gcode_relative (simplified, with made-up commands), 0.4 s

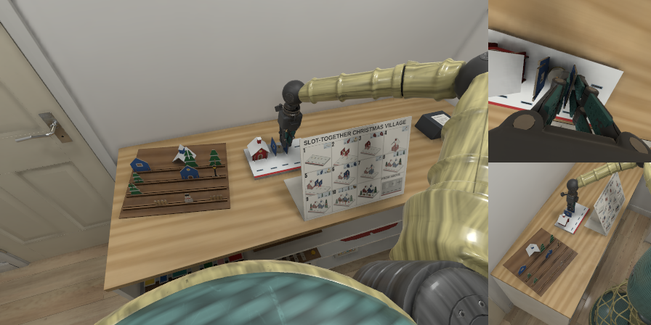R 711 -485 71, 0 0 -100, -14 -99 0, 12. Base. Head -24 49. Camera 122 -33 743, 61 -26 -75, -40 -92 0

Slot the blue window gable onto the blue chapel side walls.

G91 G1 X-0.1 Y0.4 Z22.3 A0.0 B0.1 C0.5 S12.0
